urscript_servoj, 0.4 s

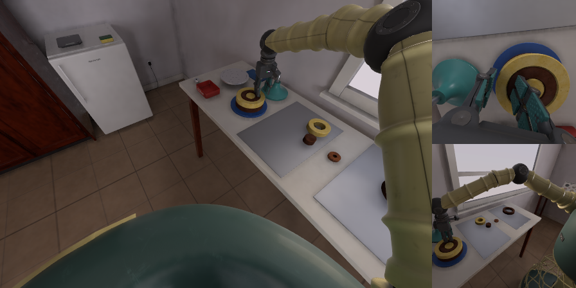R joints 114 -10 40 57 -39 -66 4, 900 170 89, 4 -4 -100, -65 76 -6, 40. Torso joints 579. Camera 117 34 601, 55 28 -79, 46 -89 0
servoj([1.9908, -0.1689, 0.6958, 0.9969, -0.6891, -1.1516, 0.0725])
rq_move(164)
set_torso([0.579])

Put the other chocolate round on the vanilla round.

servoj([2.0902, -0.0906, 0.6766, 1.1674, -0.6667, -1.1004, 0.1460])
rq_move(86)
